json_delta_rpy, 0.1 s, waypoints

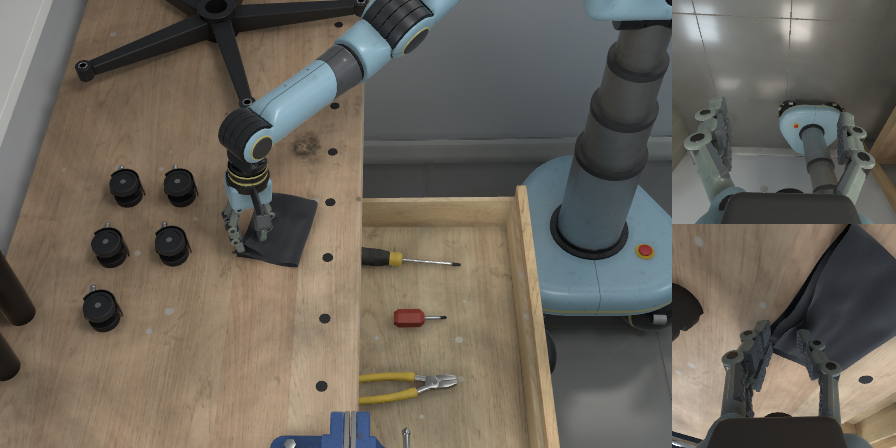R 490 -749 179, 10 -11 -99, -37 92 -14, 29. L 615 241 204, -1 0 -100, 0 -100 0, 104. Camera 1361 -504 1362, -60 -7 -80, -3 100 -6

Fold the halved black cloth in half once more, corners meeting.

{"right": {"position": {"x": 1.4, "y": 0.7, "z": -5.6}, "rotation": {"roll": -0.1, "pitch": -0.2, "yaw": -0.1}, "grip": 0.25}, "left": {"position": {"x": 0.3, "y": -0.1, "z": 0.5}, "rotation": {"roll": 0.1, "pitch": -0.8, "yaw": 0.0}}}
